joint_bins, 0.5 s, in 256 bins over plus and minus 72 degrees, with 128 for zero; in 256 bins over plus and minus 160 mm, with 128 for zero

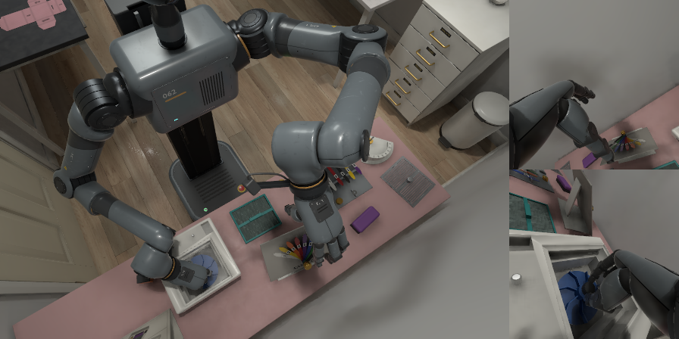R joints -3 43 -14 119 47 -64 -9, 496 -244 61, 0 0 -100, 80 60 0, 10, tips 17 27 123, 25 62 125, 6 45 63, -14 43 56. L joints 102 50 -63 83 -104 89 -126, 590 12 462, 0 0 -100, -100 0 0, 96, tips 17 13 122, 29 -106 123, 6 -107 125, -18 -107 121. Torso joints 696. Base. Camera 612 -144 1043, -31 23 -92, 54 84 3

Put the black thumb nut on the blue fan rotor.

123 115 125 132 91 124 164 0 128 128 128 128 128 128 128 128 128 128 128 128 128 128 128 128 128 128 128 255 128 128 128 128 128 128 128 128 128 128 128 128 128 128 128 128
